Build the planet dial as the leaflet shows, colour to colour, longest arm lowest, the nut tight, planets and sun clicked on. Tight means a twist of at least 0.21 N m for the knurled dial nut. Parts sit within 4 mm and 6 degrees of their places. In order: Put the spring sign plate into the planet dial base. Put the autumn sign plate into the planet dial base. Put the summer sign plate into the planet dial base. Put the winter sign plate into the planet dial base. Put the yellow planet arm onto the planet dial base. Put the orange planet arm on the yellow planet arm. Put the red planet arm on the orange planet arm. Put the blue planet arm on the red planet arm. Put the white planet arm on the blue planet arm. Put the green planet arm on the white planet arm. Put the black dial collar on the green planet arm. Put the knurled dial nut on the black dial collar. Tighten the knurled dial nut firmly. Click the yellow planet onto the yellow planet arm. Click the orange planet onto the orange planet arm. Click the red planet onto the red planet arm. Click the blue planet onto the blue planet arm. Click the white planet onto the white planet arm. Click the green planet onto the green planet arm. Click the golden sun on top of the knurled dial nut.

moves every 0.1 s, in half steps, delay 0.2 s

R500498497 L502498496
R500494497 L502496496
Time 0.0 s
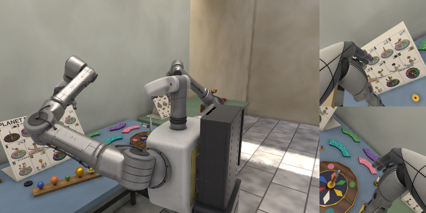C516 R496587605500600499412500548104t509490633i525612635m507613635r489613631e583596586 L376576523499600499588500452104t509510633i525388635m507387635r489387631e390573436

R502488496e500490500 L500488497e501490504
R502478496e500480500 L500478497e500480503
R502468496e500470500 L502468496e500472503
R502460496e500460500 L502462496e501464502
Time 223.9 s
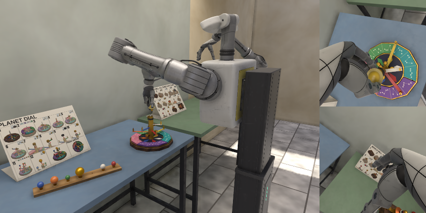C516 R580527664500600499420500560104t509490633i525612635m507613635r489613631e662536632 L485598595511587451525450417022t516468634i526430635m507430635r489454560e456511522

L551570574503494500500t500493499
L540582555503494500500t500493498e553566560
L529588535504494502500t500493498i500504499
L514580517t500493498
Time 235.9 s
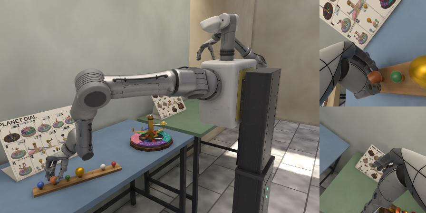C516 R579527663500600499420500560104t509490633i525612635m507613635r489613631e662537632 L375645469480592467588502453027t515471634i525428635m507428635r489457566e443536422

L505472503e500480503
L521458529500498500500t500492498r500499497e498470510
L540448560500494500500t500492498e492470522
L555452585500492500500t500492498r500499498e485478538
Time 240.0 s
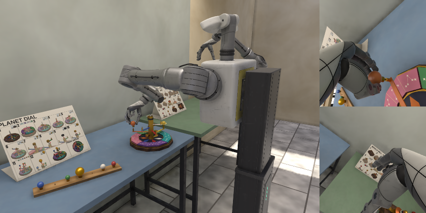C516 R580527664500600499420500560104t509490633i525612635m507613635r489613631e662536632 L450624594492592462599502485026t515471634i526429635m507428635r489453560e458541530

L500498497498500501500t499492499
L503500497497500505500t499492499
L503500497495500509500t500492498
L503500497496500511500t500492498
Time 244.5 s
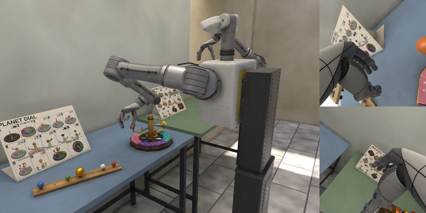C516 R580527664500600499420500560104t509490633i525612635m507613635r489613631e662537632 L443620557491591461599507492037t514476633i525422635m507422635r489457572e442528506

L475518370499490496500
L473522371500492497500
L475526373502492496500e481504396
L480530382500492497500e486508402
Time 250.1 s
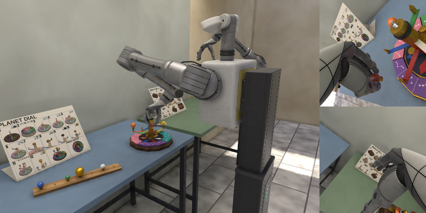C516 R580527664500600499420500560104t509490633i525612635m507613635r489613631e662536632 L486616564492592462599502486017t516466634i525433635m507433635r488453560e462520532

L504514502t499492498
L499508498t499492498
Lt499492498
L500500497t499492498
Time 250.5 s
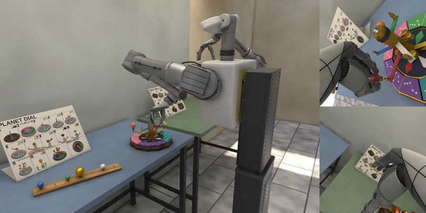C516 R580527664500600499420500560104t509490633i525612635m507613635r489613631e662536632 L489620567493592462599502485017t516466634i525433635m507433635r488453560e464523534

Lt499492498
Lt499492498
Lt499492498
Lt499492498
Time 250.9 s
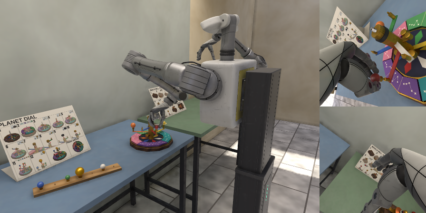C516 R580527664500600499420500560104t509490633i525612635m507613635r489613631e662537632 L489620567493593463599502485017t516466634i525433635m507433635r488453560e464523534

Lt499492498
L499500498500500497500t499492498
L497502500499500493500t499492498
L499504498499500493500t499492498
L500508497t499492498
L500510497t499492498
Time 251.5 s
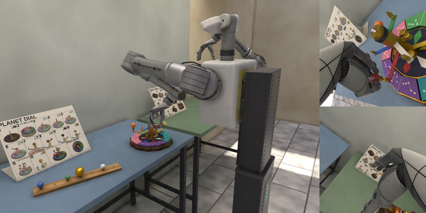C516 R580527664500600499420500560104t509490633i525612635m507613635r489613631e662537632 L489621567496593462599498485017t516466634i525433635m507433635r488453560e462524533

L500510497t499492498
L500510497t499492498
L500510497t499492498i500504499
L500508497t499492498
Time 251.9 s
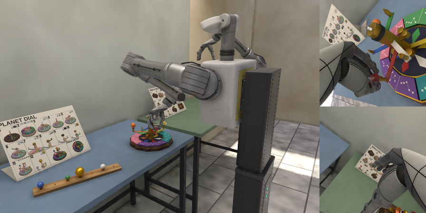C516 R580527664500600499420500560104t509490633i525612635m507613635r489613631e662537632 L489624567496592462599498485017t516466634i525434635m507433635r488453560e462526533

Lt499492498i500503499
Lt499492498
Lt499492498
Lt499492498i499502500
L500500497t498493498i500501500
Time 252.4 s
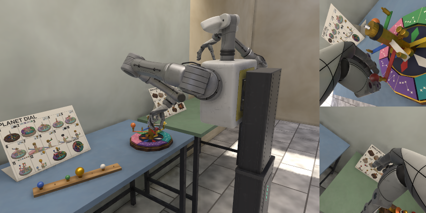C516 R580527664500600499420500560104t509490633i525612635m507613635r489613631e662536632 L489624567496593462599498485017t516467634i526434635m507433635r488453560e462527533

L499496496t498494498m500502499r500501501
L499494496t498494499i500501500
L500492497t498495499r501501502
L500492497t498495499i499500500r501501502
Lt498495499m500502500r500501502
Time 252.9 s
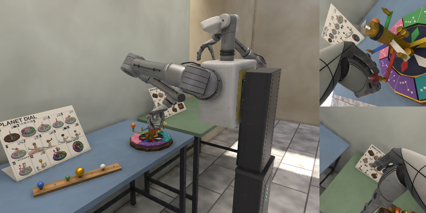C516 R580527664500600499420500560104t509490633i525612635m507613635r489613631e662537632 L489624567496593462599498485017t516467634i526434636m507433635r489454561e462526533

Lt498495499r500501502
Lt498496499i500502499m500501500
Lt498496498
Lt499498500i500501500
Lt500499500i500500501m500501500r500500499
Lt500501500i500499500m500499500
Li500499500
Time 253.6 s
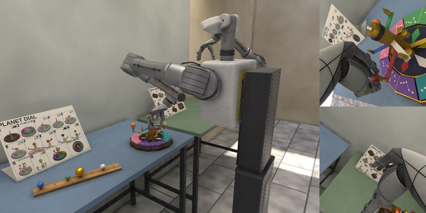C516 R580527664500600499420500560104t509490633i525612635m507613635r489613631e662537632 L489623567496593462599498485019t515468634i526432636m507432635r489455563e462526533

Lt500501500i500498500m500498500
Lt500501500m500498500
L500498497t499505500i500494500m500495500r500500501
Lt499507500i500493500m500493500r500501504
Lr500501506
Lt500503500r500501506
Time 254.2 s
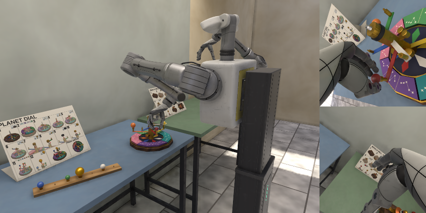C516 R580527664500600499420500560104t509490633i525612635m507613635r489613631e662537632 L489623567496593462599498485029t515472634i526427636m507427635r489456564e462526533

Lr500500504
hold
L490484485t500501500i500498500m500498500r500500501
L471458465t500503500i500496500m500496500r500500501
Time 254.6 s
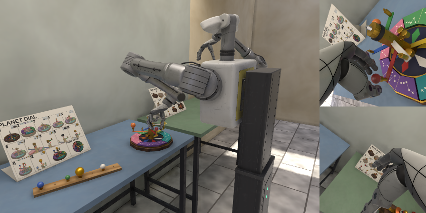C516 R580527664500600499420500560104t509490633i525612635m507613635r489613631e662537632 L489623567496593462599498485035t514475634i526424636m507424635r489456571e462526533

L449450441
L431462420500498500500
L417478410498496501500e446464413
L409488409498496501500
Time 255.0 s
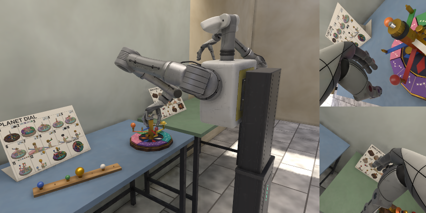C516 R580527664500600499420500560104t509490633i525612635m507613635r489613631e662537632 L476615554496593463599498486041t514478634i526420636m507420636r489457571e453518520

L410492414498496501500
L411496415498494501500
L410500416
L408504418498496501500e470492395
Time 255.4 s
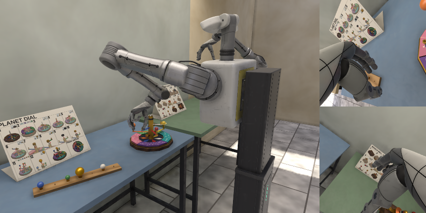C516 R580527664500600499420500560104t509490633i525612635m507613635r489613631e662537632 L459613538497593462599499489042t514478634i526420636m507420636r489457571e442513498

L407506419500494503500e478494399
L407506419501494502500e485498398
L407508419501494502500e491502398
L405510420500494503500e492516397
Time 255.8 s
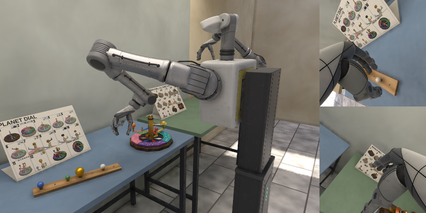C516 R580527664500600499420500560104t509490633i525612635m507613635r489613631e662537632 L436615519499592462600499493042t514478634i526420636m507420636r489457571e437512474

L404514422500494503500e495528397
L403514424
L405514423503496503500e507526408
L406514425501494504500e509526420
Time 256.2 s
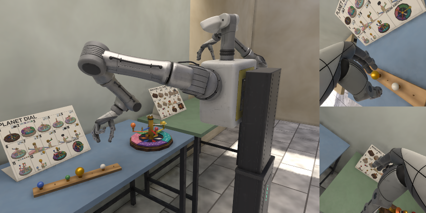C516 R580527664500600499420500560104t509490633i525612635m507613635r489613631e662537632 L416618502499592461600499497042t514478634i526420636m507420636r489457571e436515452

L405516423500494503500
L401518428501496502500
L401520428503496503500
L403520427501496504500e505514475
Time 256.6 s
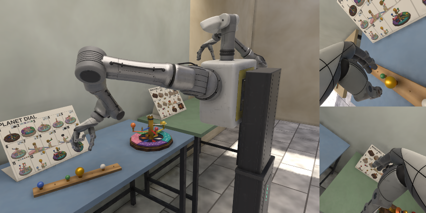C516 R580527664500600499420500560104t509490633i525612635m507613635r489613631e662537632 L397621488500592461600500501042t514478634i526420636m507420636r489457571e438520438

L407520426e505514478
L410520426503498503500e504532473
L417524431
L427526441
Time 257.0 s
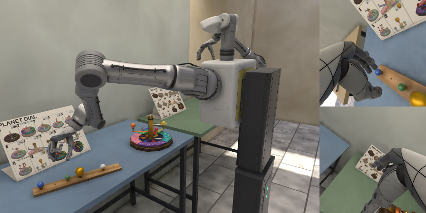C516 R580527664500600499420500560104t509490633i525612635m507613635r489613631e662537632 L375627470501592461600501503042t514478634i526420636m507420636r489457571e440524431

L443528456
L460528471
L477522485
hold
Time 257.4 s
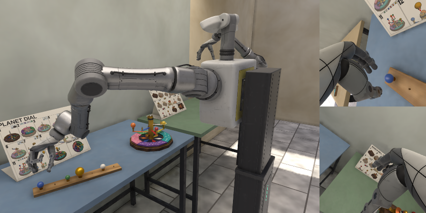C516 R579527663500600499420500560104t509490633i525612635m507613635r489613631e662537632 L364632461500592462600501503042t514478634i526420636m507420636r489456571e439530430

L501500502
hold
hold
hold
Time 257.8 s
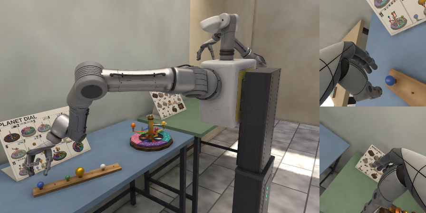C516 R580527663500600499420500560104t509490633i525612635m507613635r489613631e662537632 L363634461500593462600502503042t514478634i526420636m507420636r489456571e439531431

hold
L501500502
hold
L503498500
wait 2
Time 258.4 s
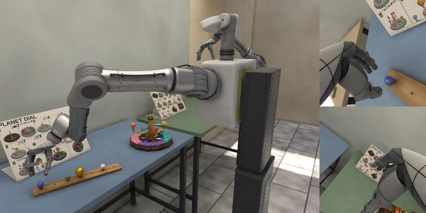C516 R579527663500600499420500560104t509490633i525612635m507613635r489613631e662537632 L363634462500593462600502503042t514478634i526420636m507420636r489456571e439531431

L502520499
L502540499
L500548497e489532525
L500544497
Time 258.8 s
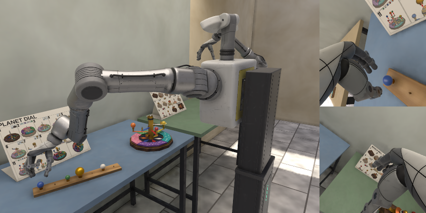C516 R580527663500600499420500560104t509490633i525612635m507613635r489613631e662537632 L363638461500593462600502503042t514478634i526420636m507420636r489456571e438534432

L500532497
L502522499t501497500i500504500m500502500
L503512497t501493500i500508499m500506500
Lt502490500i500511499m500509500
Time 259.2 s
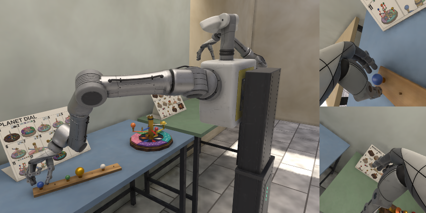C516 R579527663500600499420500560104t509490633i525612635m507613635r489613631e662537632 L363646461500593462600502503041t514477634i526421636m507420636r489456571e437539435

L502500499t502489500i500511500m500511500
Lt502491500i500505500
Lt500501500m500503500
Lt500497499i499501499m499502499r500500499
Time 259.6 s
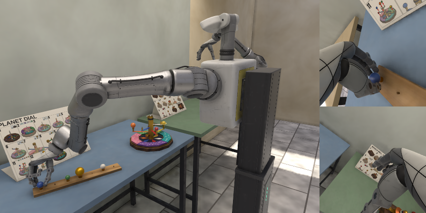C516 R580527663500600499420500560104t509490633i525612635m507613635r489613631e662537632 L363647461500593462600502503022t515468635i526432636m507430636r489457571e437539435

Lt501492497i499504499m499504498r500500497
Lt501490497i499503499
Lt501490498i499505499m500505498r500500497
Lt500491498r500500497
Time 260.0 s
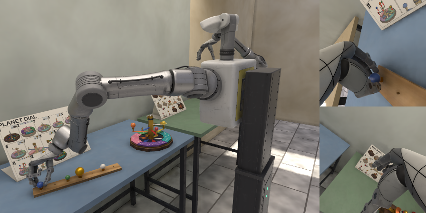C516 R579527663500600499420500560104t509490633i525612635m507613635r489613631e662537632 L363647461500593462600502503021t516468634i526432636m506430636r489456569e437539435

Lt500492498r500500497
L502498496t500491498r500500497
Lt500491498r500499497
Lt500491498r500499497
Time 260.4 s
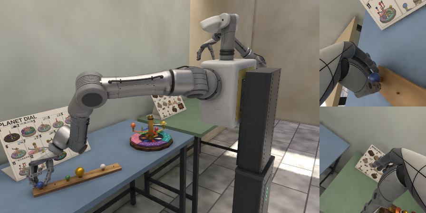C516 R579527663500600499420500560104t509490633i525612635m507613635r489613631e662537632 L363647461500593462600502503020t516468634i526432636m507430636r489456565e437539435

L502498499t500492498r500499497
Lt500492498
L502494499t500492498r500499498
L503490500t500492498
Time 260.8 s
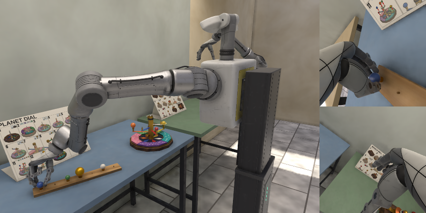C516 R579527663500600499420500560104t509490633i525612635m507613635r489613631e662537632 L363647461500593462600502503020t516468634i526432636m507430636r489455562e437539435

L503484500t500492498r500499499
L502478499t500492498r500499499
L512464511t500492498
L531450534t499491498e501464502
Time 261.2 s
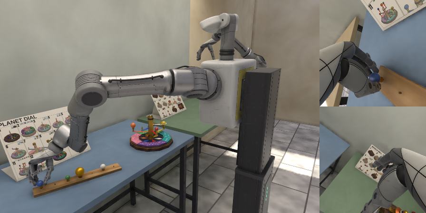C516 R579527663500600499420500560104t509490633i525612635m507613635r489613631e662537632 L363644461499593462600502503020t516468634i526432636m507431636r489454560e438537434

L551446559499502498500t499491498
L567450574499504498500t499492498
L579460583t499491498
L585466583499504498500t499491498e493478529
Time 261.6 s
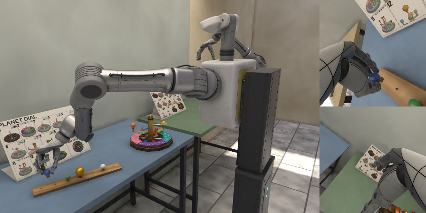C516 R580527664500600499420500560104t509490633i525612635m507613635r489613631e662537632 L375632475498593462600502501020t516468634i526432636m507431636r489454560e438530433

L584468586499504498500t499491498e491478539
L584470586499504498500t499491498e489486546
L586472587499504498500t499491497e488490554
L584472589499504498500t499491497e487492566
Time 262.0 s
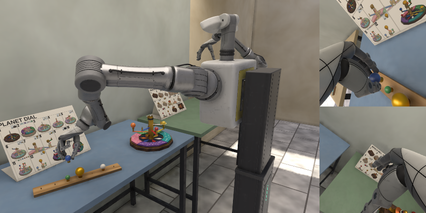C516 R580527664500600499420500560104t509490633i525612635m507613635r489613631e662537632 L392626493497593462600502498020t516468634i526432636m507431636r489454560e437526440

L584472589499504498500t499492498e488492570
L583474587t499492498e489494574
L584476589500504497500t498492498e491498580
L586478587t498491498e494498583
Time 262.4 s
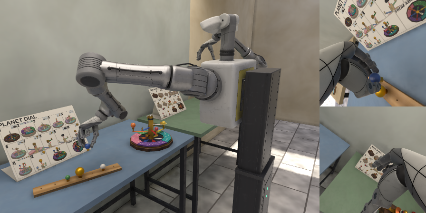C516 R580527664500600499420500560104t509490633i525612635m507613635r489613631e662537632 L408621510496592462600503496020t515468634i525432636m507431635r489454560e434524453

L586478587500504500500t498491498e497498591
L584480589500506500500t498491498e504500598
L583482587t498491498e509500602
L583486584499504498500t498491498e514504601
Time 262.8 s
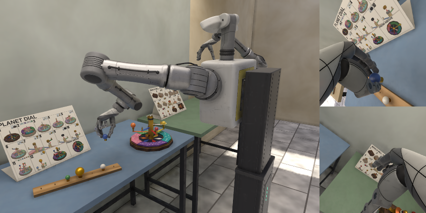C516 R580527664500600499420500560104t509490633i525612635m507613635r489613631e662537632 L426616529495593463600503492020t515468634i525432636m507431635r489454560e434523472

L582486583499504498500t498491498e519504601
L580486584499504498500t498491498e526508603
L582484586500504500500t498491498e532502601
L583486587502504499500t498491498e548482611
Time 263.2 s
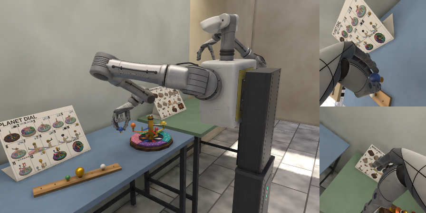C516 R580527664500600499420500560104t509490633i525612635m507613635r489613631e662537632 L443613548494592462599502489020t515468634i525432636m507431635r489454560e438524493

L579492585502504499500t498491498e554476606
L571496579t498491498
L558504564500502500500t498491498
L546514545t497491498
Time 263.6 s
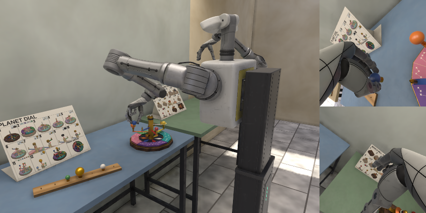C516 R580527664500600499420500560104t509490633i525612635m507613635r489613631e662537632 L462612568493592462599502487020t515468635i525432636m507431635r489454560e449522515

L530518527502502499500t497491498
L513514510t497491497
L503508500t497491497m500504499
L500504497t497491497
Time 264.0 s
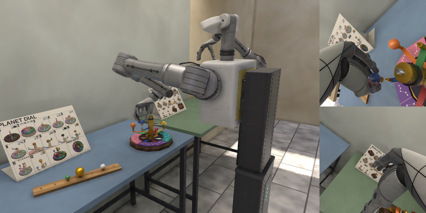C516 R580527664500600499420500560104t509490633i525612635m507613635r489613631e662537632 L467615574493592462599501486020t515468635i526432636m507431635r489454560e453526523

L500502497t497491498
Lt497492498
Lt497492498
Lt497491498
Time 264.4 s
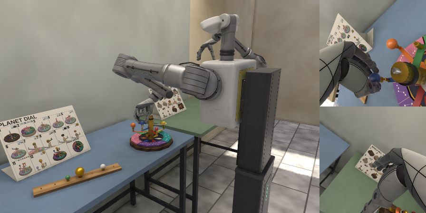C516 R580527664500600499420500560104t509490633i525612635m507613635r489613631e662537632 L467616574493592462599501485020t515468634i525432636m507431636r489454560e453527523

Lt497491498
Lt497491498
Lt497491497
L499498496t497491497
Lt497491497
Lt497492498
Lt497492498
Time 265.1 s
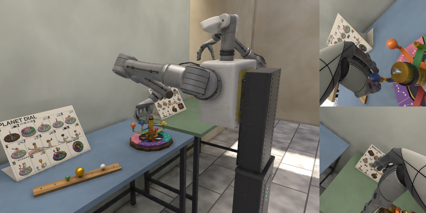C516 R580527664500600499420500560104t509490633i525612635m507613635r489613631e662537632 L467616574493592462599501486020t516468634i526432636m507431636r489454560e453526523

Lt497492498
Lt497491498
L502500499497502505500t497491498e515492518
L503500500492502509500t497491498e528482531
L504500502491500510500t497491498e532486536
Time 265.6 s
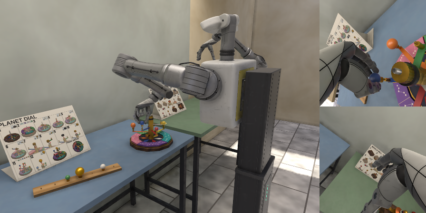C516 R580527664500600499420500560104t509490633i525612635m507613635r489613631e662537632 L466616574491591461599503485020t515468634i525432636m507431636r489454560e454526524

L504500502491500508500t497491498e527492529
L500504500494500505500t497491498
L498510494t497491497
L498510494t497491497
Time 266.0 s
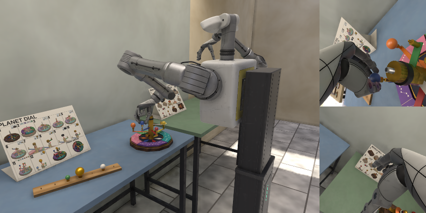C516 R580527664500600499420500560104t509490633i525612635m507613635r489613631e662537632 L467617575486589456599507485020t515468634i526432636m507431636r489454560e459524530

L499510496t497492497
L500510497t497492498
L502510499t498494499i500504499m500503499r500500501
Lt497493499
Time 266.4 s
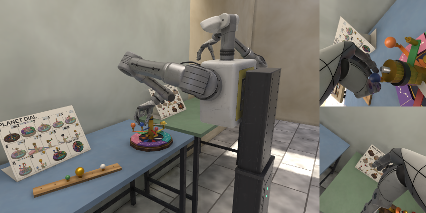C516 R580527664500600499420500560104t509490633i525612635m507613635r489613631e662537632 L466619574486588456599508485020t515468634i525432636m507431636r489454560e459525530

Lt497492498
Lt498491498m500504499
Lt498491498
Lt497491498
L501504494t497491498
L502504493t497491498r500500499
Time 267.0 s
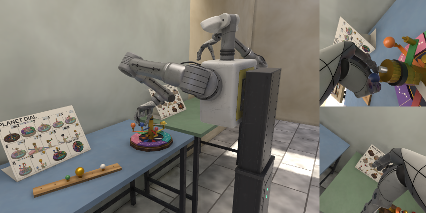C516 R580527664500600499420500560104t509490633i525612635m507613635r489613631e662536632 L467619574486588455598508485020t515468634i526433635m506431636r489454561e460526530

Lt497491498
Lt497491498
Lt497492498i499504499
Lt497492498
Lt497493498
L501500494t497494498i499503499m501504499r500500501
L501496494t497494498r500500502
L501494494t498495499m500503499r500501502
L501492494t498495499r500501502
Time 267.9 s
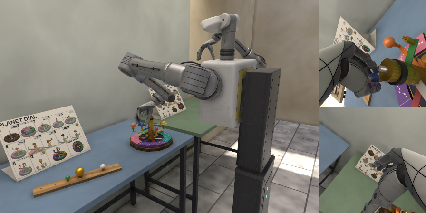C516 R580527664500600499420500560104t509490633i525612635m507613635r489613631e662537632 L467619574486588456598508485020t515468634i526433635m507431636r489454560e460526530

L501492494t498495499r500501502
Lt498495499m500502499
Lt498495498r500500502
Lt498495499
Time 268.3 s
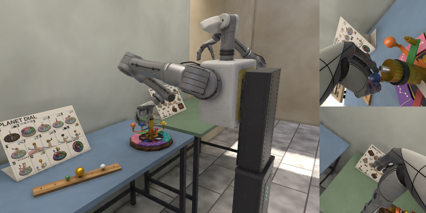C516 R580527664500600499420500560104t509490633i525612635m507613635r489613631e662537632 L467618574486589456599508485021t515469634i526432636m507432635r489455563e459525530

Lt499496499i500503499m500501500
Lt500499500i500501500r500500499
Lt500501500i500499500m500499500
hold
Lt500501500i499499500m500498500
Lt500501500i500499500
Lt500503500i500497500m500497500
Lt499506500i500492500m500494500r500501502
Lt499506500m500493500r500501505
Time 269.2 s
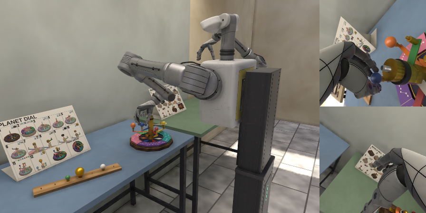C516 R580527664500600499420500560104t509490633i525612635m507613635r489613631e662537632 L467618574486589456599508485026t515471634i526429636m507429635r489455563e459525530

Lm500494500r500501506
Lr500501505
hold
L498496491r500500502
